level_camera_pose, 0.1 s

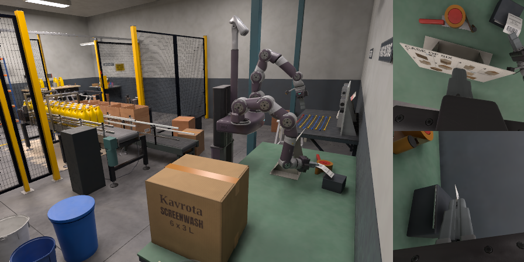R 753 664 1370, 97 17 16, 18 -98 -7, 0. L 756 338 1640, 22 97 -11, -49 1 -87, 0. Base. Camera 806, -1 29 96, 100 3 0
R688666593597517516518402493000 L689584660522597489451501413000 B500500500

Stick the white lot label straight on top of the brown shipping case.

R684656587597516517517402492000 L689584660522597488451500413000
